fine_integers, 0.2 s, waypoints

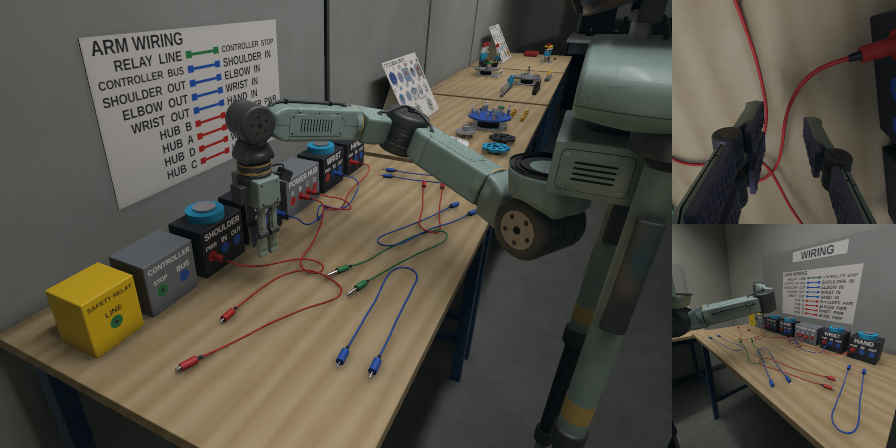R 718 143 90, 0 -1 -100, 96 -28 0, 30. Base. Camera 208 786 547, 41 -79 -46, -88 -47 0
71774,14312,8983,25054,18847,-71,3042,0,0,0

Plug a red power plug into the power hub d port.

70746,20552,7983,22918,21516,31,3044,0,-40,-1
